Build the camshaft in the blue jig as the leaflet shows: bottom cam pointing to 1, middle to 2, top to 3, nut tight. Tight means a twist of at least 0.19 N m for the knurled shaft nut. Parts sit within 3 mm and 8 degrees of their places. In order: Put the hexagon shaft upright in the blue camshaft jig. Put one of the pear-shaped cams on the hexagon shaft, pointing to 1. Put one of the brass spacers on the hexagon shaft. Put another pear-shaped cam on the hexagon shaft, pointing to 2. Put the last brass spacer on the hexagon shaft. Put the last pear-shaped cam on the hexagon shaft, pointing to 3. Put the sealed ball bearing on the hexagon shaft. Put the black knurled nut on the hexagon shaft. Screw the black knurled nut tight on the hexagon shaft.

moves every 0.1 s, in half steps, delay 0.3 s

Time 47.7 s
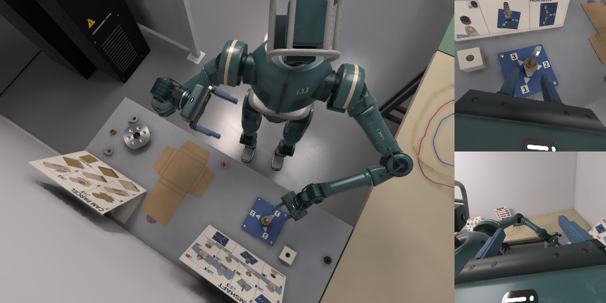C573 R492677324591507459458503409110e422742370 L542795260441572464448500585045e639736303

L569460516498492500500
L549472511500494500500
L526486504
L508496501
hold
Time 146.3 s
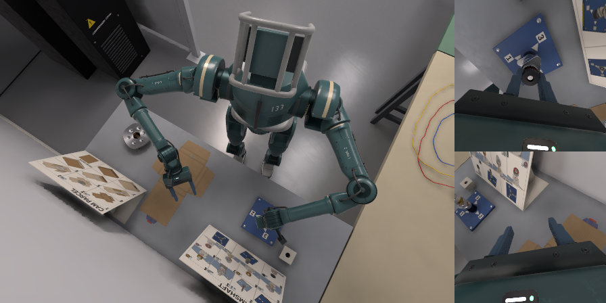C573 R442781280524571433406500466072e390726379 L529794255500600501401500484032e596716276

L499500498498610501500
L499500496496610501500
L499500496496610501500
L499500498496610499500e500496500
L499500498496610499500
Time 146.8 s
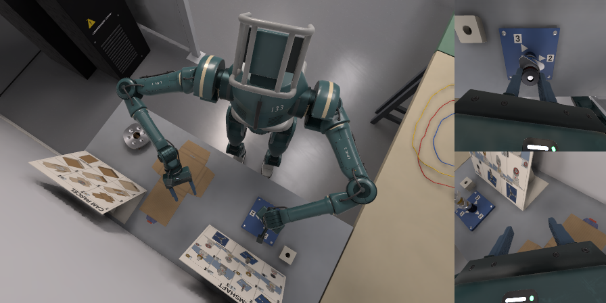C573 R442781280524571433406500466072e390727379 L529794255500600501435499576032e596717276

L499500496496610501500
L499500496498610501500
L499500496496610501500
L499500496496610501500e498494501
L498500499496610501500
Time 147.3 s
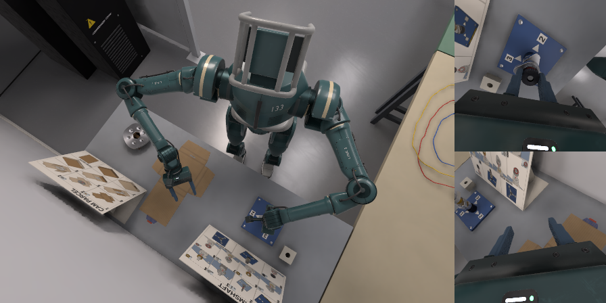C573 R442781280524571433406500466072e390726379 L529794255500600501532499595032e596717276

L498500499496610501500
L499500498498610501500
L499500498498610501500
L499500498498610501500
L499500498498610501500e500498500
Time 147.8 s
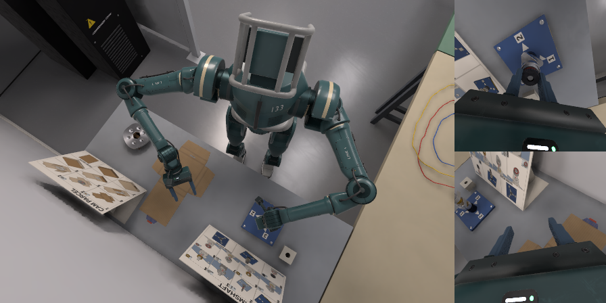C573 R442781280524571433406500466072e390727379 L529794255501600500598499522032e596717276

L499500498498610501500
L499500498498602501500
L499500498498564501500
L499500498498524501500
hold
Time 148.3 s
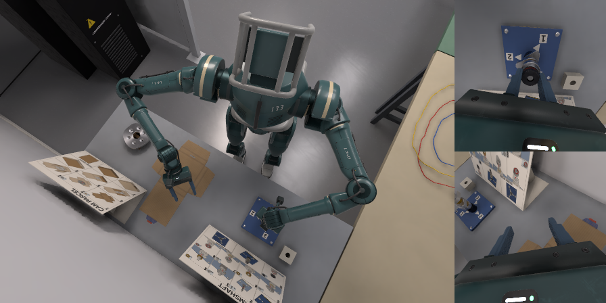C573 R442781280524571433406500466072e390727379 L529794255500600501569500428032e596717276

hold
L499500498498498501514
hold
hold
L500500500
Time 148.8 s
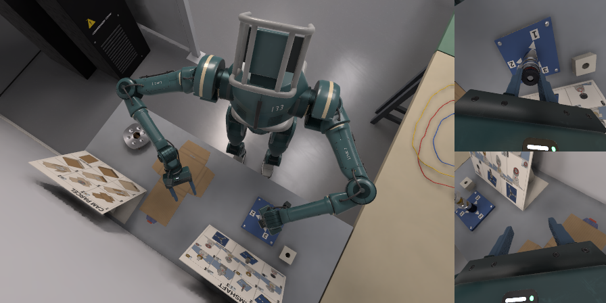C573 R442781280524571433406500466072e390727379 L529794255500600501545501411032e596718276

L500500500500494500500
L500500500500456500500
L500500500500412500500e501494502
L500500500502394499500
L500500500502392499500
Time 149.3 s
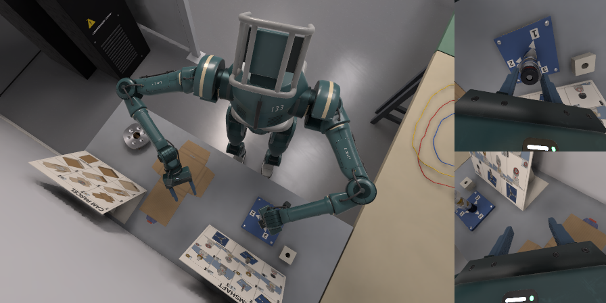C573 R442781280524571433406500466072e390727379 L529794254500600500547500412046e596718276

L501500502500390500500
L501500502500390500500e502496501
L500500500501390502500
L499500498501390502500
L500500500502390499500e496496499
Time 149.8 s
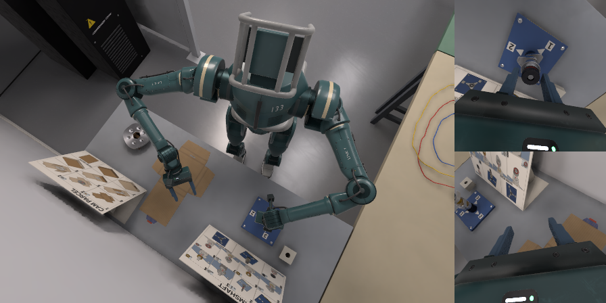C573 R442781280524571433406500466072e390727379 L529794254500600500599500485046e596717276

L500500500502390499500
L498500501500390500500
L500500500500392500500
L500500500501392502500
L500500500501390502500e500498500
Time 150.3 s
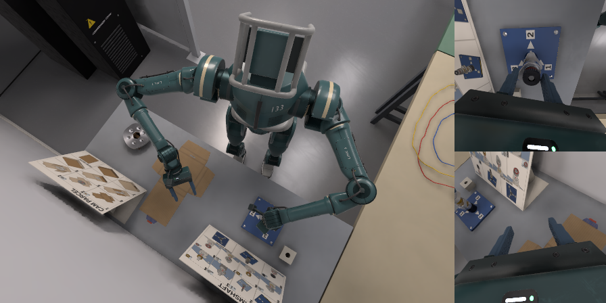C573 R442781280524571433406500466072e390727379 L529794254500600500563500577046e596716276

L500500500502390499500
L500500500502390499500
L500502500500390500500e502496501
L500500500500390500500
L500498500502390499500
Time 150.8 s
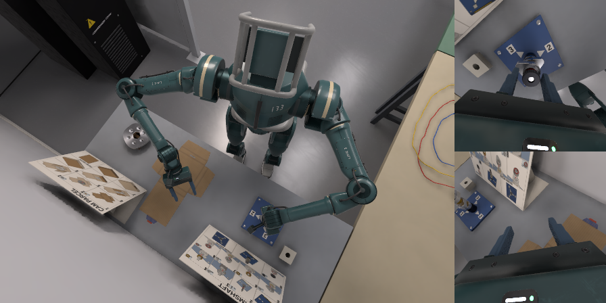C573 R442781280524571433406500466072e390726379 L529794254500600500467500594046e596717276

L500500500502390499500
L500500500500390500500e500496500
L500500500500390500500
L500500500500392500500
L500502500502390499500e496496499
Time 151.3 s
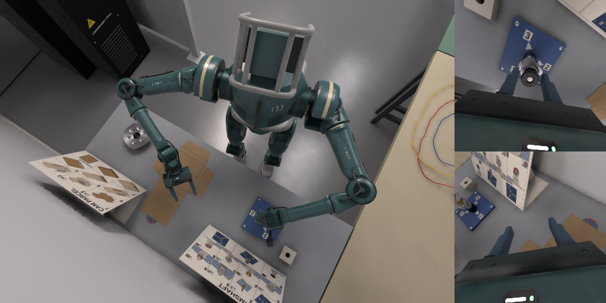C573 R442781280524571433406500466072e390727379 L529794254500600500402500520046e596717276

L500500500502390499500
L500500500500390500500
L500498500500392500500
L500500500500398500500
L500500500500436500500
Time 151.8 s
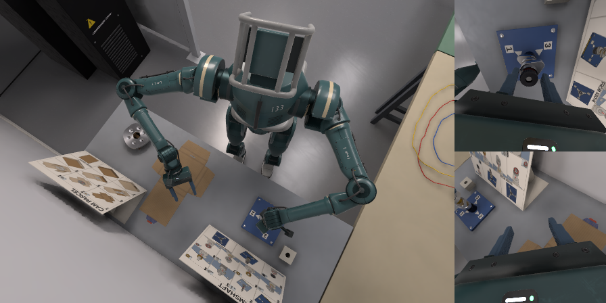C573 R442781280524571433406500466072e390727379 L529794254500600500432500426046e596716276

L500500500500478500500
hold
hold
L500500500500500500460
L500500500500500500460
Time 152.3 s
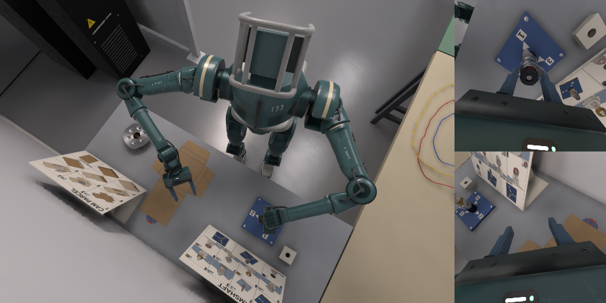C573 R442781280524571433406500466072e390727379 L529794254500600500495500400046e596716276

L500500500500500500460
L500500500500500500466
hold
hold
L499500498500524500500
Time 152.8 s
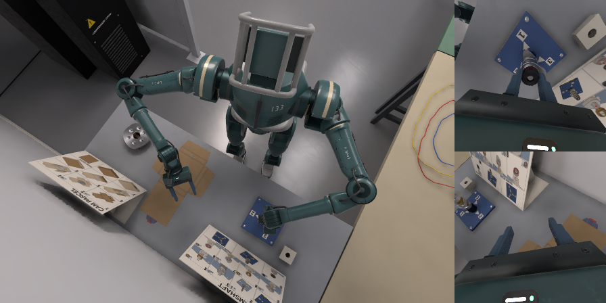C573 R442781280524571433406500466072e390727379 L529794255500600500495500400032e596716276

L499500498500568500500e500498500
L499500498500600500500
L501500498498608501500
L501500498498610501500
L501500498498610501500e496496499
L499500498498610499500
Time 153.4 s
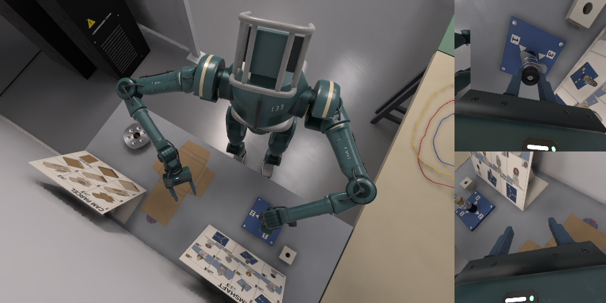C573 R442781280524571433406500466072e390726379 L529794255500600501454501411032e596716276

L499500498496610499500
L499500498498610501500
L499500498498610501500
L499500498498610501500
L499500498498610501500
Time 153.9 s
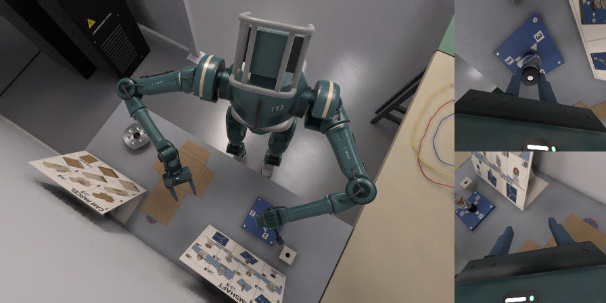C573 R442781280524571433406500466072e390727379 L529794255500600501400500494032e596716276

L499500496498610501500e502496501
L499500496496610501500
L499500496496610501500
L499500498496610501500
L499500498496610501500
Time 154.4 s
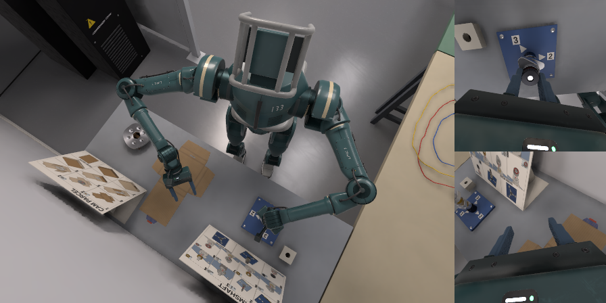C573 R442781280524571433406500466072e390727379 L529794255500600501444499583032e596717276

L499500496496610501500e496492499
L499500496496610501500
L499500496496610501500
L499500496496610501500
L499500496496608501500
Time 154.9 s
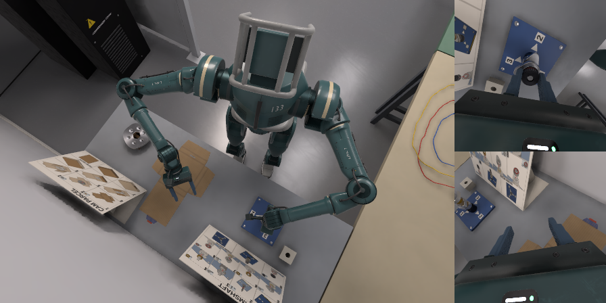C573 R442781280524571433406500466072e390727379 L529794255500600501542499591032e596717276

L498500499496610501500
L498500499498610501500
L499500498498610501500
L499500498498610501500e502496501
L499500498498610501500
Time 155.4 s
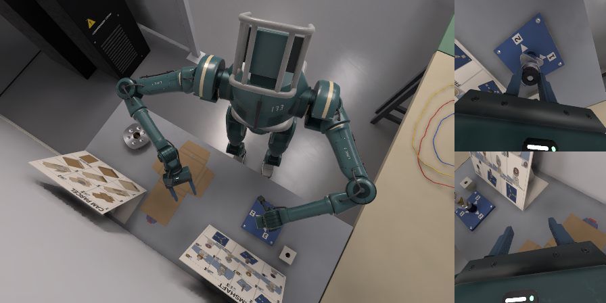C573 R442781280524571433406500466072e390727379 L529794255500600500599499512032e596717276

L499500498498610501500
L499500498498584501500
L499500498498542501500
hold
hold
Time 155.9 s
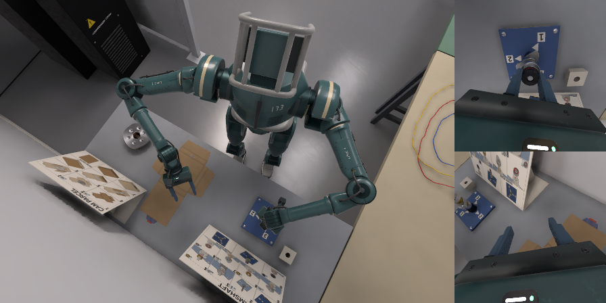C573 R442781280524571433406500466072e390727379 L529794255500600501561500421032e596718276

L499500498498498501514
hold
hold
hold
L500500500500494500500
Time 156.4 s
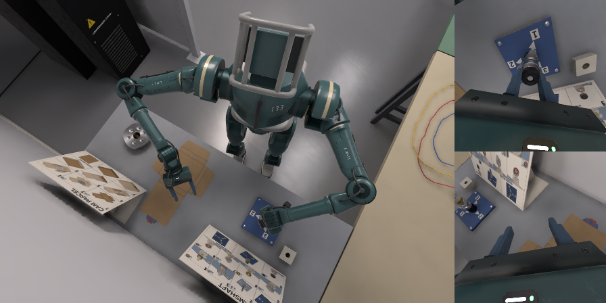C573 R442781280524571433406500466072e390727379 L529794255500600501545500411034e596718276

L500500500500456500500
L500500500500414500500e501494502
L500500500502396499500
L500500500502394499500
L500502500500392500500
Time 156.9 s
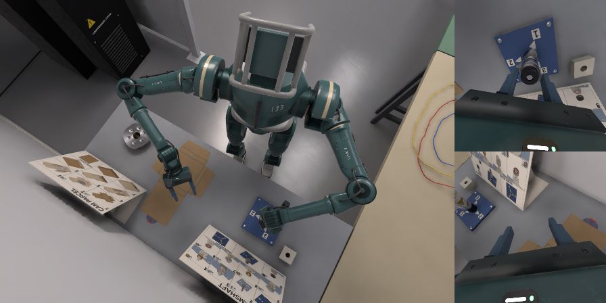C573 R442781280524571433406500466072e390727379 L529794254500600500557500418046e596718276

L500500500500392500500e502498499
L500500500501392502500
L500500500501394502500
L500500500502392499500e499494502
L500500500502392499500
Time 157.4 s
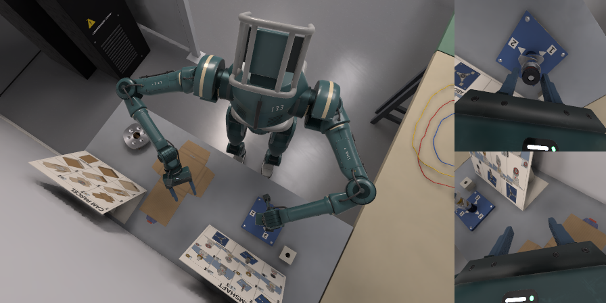C573 R442781280524571433406500466072e390726379 L529794254500600500600500503046e596717276

L500498500500392500500
L501500502500392500500
L500500500502392501500
L500500500502394501500e500498500
L500500500500394500500
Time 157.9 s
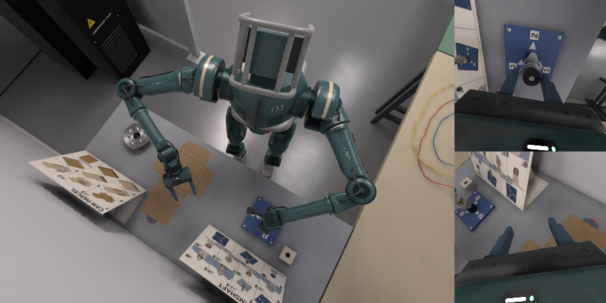C573 R442781280524571433406500466072e390727379 L529794254500600500551500586046e596717276

L500500500500394500500
L500502500502392499500
L500500500502392499500e496496499
L500500500500392500500
L500498500500394500500
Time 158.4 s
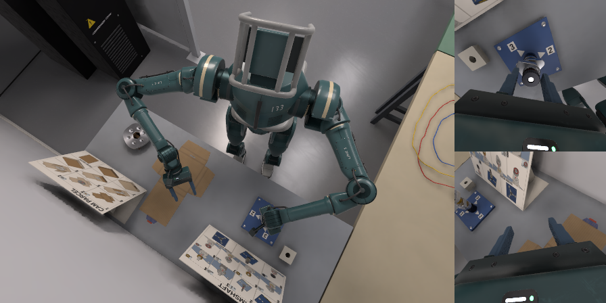C573 R442781280524571433406500466072e390727379 L529794254500600500454500589046e596717276

L500500500502392499500
L500500500502392499500e496496499
L500500500500394500500
L500500500500394500500
L500502500500392500500
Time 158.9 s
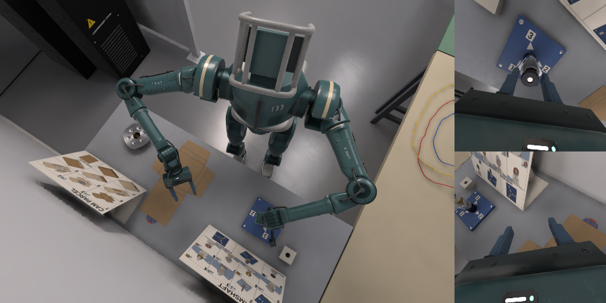C573 R442781280524571433406500466072e390726379 L529794254500600500400500509046e596717276

L500500500500398500500e496498499
L500500500500438500500
L500500500502478499500
hold
hold
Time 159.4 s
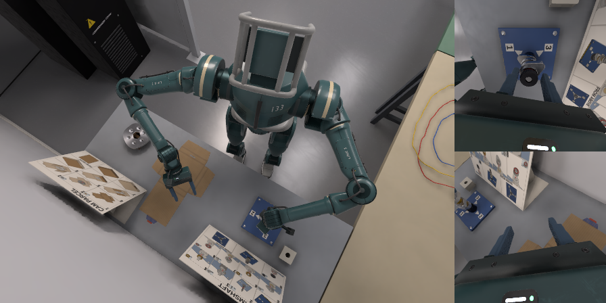C573 R442781280524571433406500466072e390727379 L529794254500600500438500422046e596716276

L500500500498500501460
L500500500498500501460
L500500500500500500460
L500500500500502500465
hold
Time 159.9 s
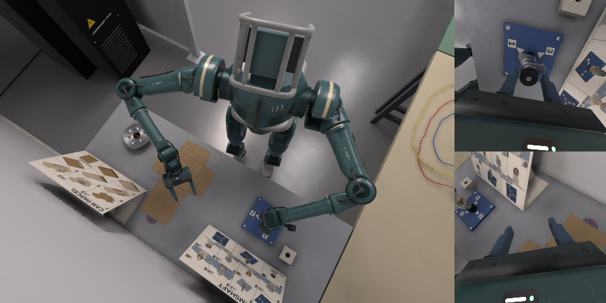C573 R442781280524571433406500466072e390727379 L529794254500600500446500416044e596716276

hold
L497500497501506502500
L497500497499546502500
L498500499498588501500
L498500499498608501500
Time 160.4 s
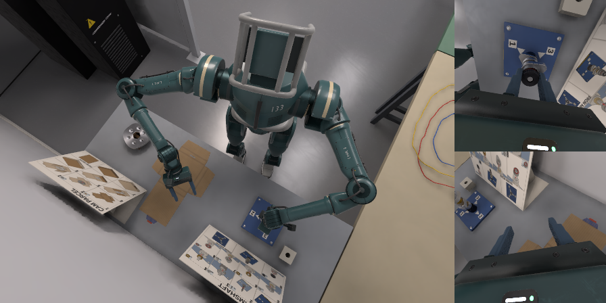C573 R442781280524571433406500466072e390727379 L529794255501600500445501416032e596716276

L499500498499612502500e500498500
L499500498499612502500
L499500498498614501500
L497500497498614501500
L499500496499612502500
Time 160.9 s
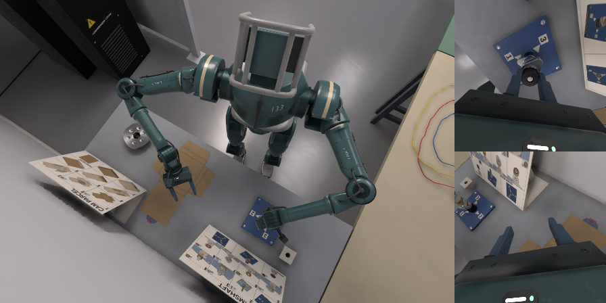C573 R442781280524571433406500466072e390727379 L529794255501600501403501474032e596716276

L499500498499612502500
L499500498499612502500e502496501
L499500498498612501500
L499502496498612501500
L499502496498612501500
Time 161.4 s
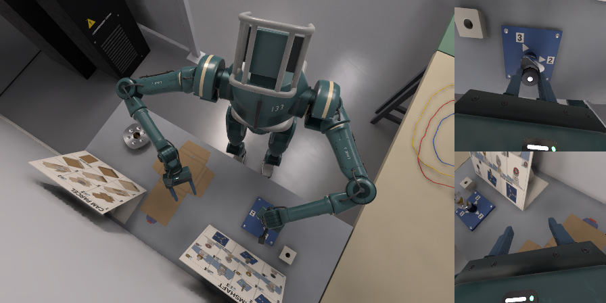C573 R442781280524571433406500466072e390727379 L529794255500600500429500571032e596717276

L499502496498612501500
L499502496498612501500
L501502496498612501500e498494501
L501502496498612501500
L499502496498614501500
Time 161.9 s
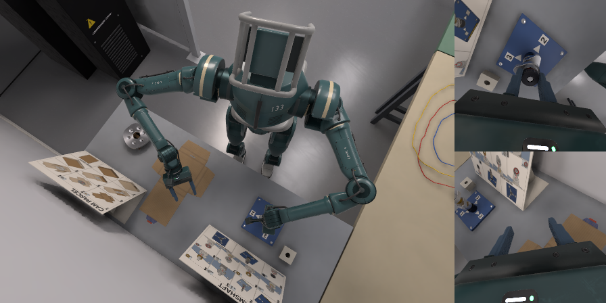C573 R442781280524571433406500466072e390727379 L529794255500600500525500597032e596717276

L499502496498614501500
L499502496498612501500
L499502496498612501500
L499502496498612501500
L499502496499612502500
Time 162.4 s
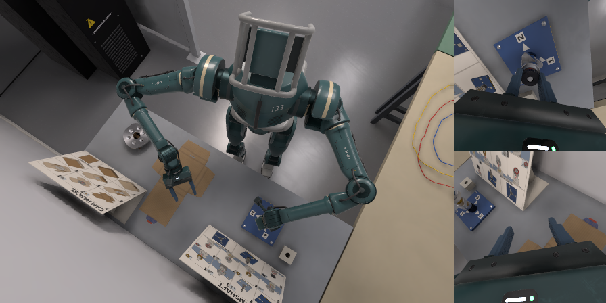C573 R442781280524571433406500466072e390727379 L529794255501600501596499528032e596717276

L499502496499606502500e502498499
L498502494498568501500
L499502496498528501500
hold
hold
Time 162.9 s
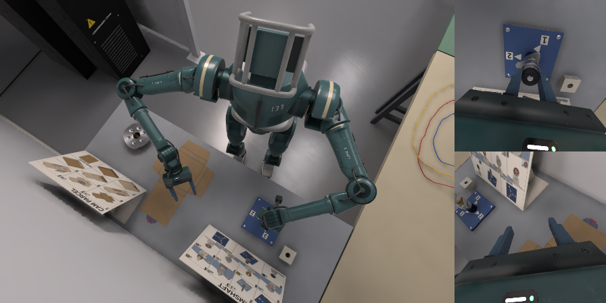C573 R442781280524571433406500466072e390726379 L529794255500600500575500434033e596717276

L501502498500500500522
hold
L500502500
hold
L501496502
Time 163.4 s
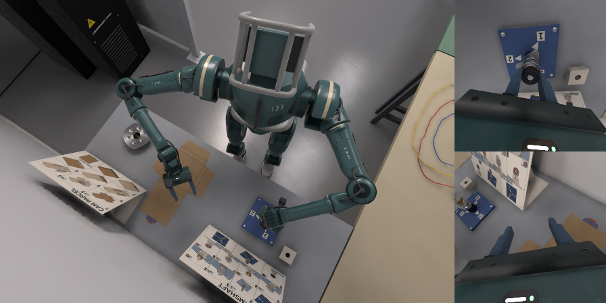C573 R442781280524571433406500466072e390726379 L529794254500600500567500426037e596717276

L500476500
L505456496498498501500
L524454495492494502500
L547462491487490504500
L573476485479486506500
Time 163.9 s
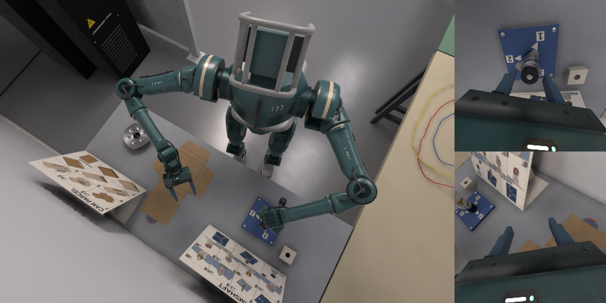C573 R442781280524571433406500466072e390726379 L529793254500600500567500425055e597716276

L591488482473482508500
L599498482473482506500
L599504482472482504500
L597508482472484504500
L591510484474486503500e570508563
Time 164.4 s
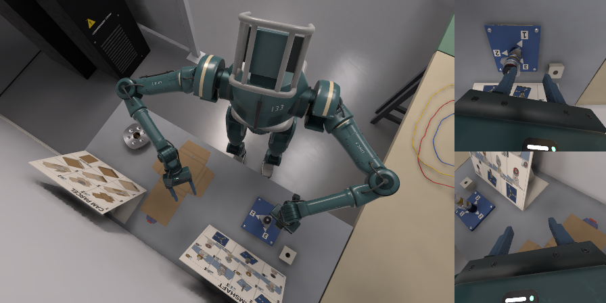C573 R442781280524571433406500466072e390726379 L544784251496599484574492434055e614712284

L573508487482490501500
L551506489487494499500
L526504495
hold
hold
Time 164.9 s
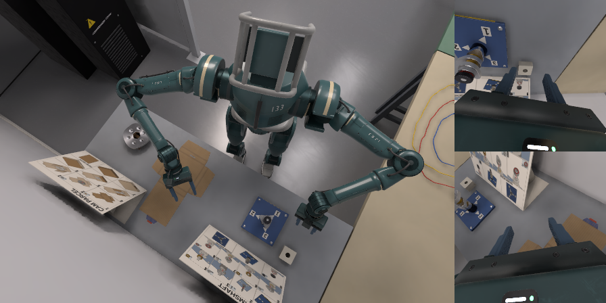C573 R442781280524571433406500466072e390726379 L568786247497592460583481448055e634714300

hold
hold
hold
hold
hold
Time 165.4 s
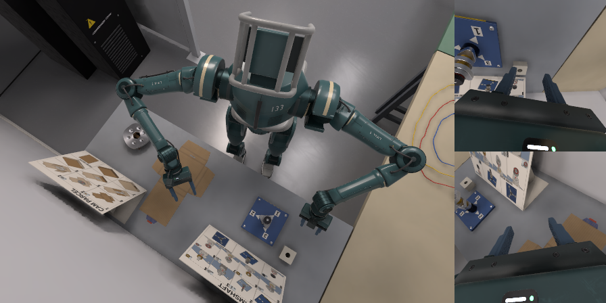C573 R442781280524571433406500466072e390726379 L571786246497591458584479449055e636715302

hold
hold
hold
hold
hold
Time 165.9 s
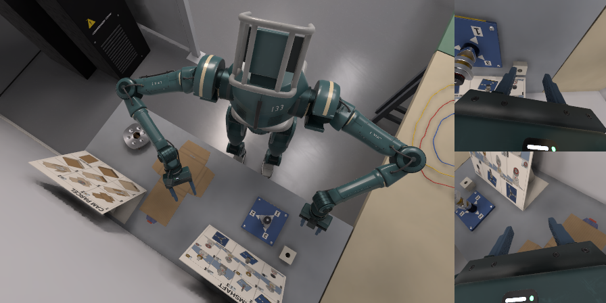C573 R442781280524571433406500466072e390726379 L571786246497591458584479449055e636715302

done
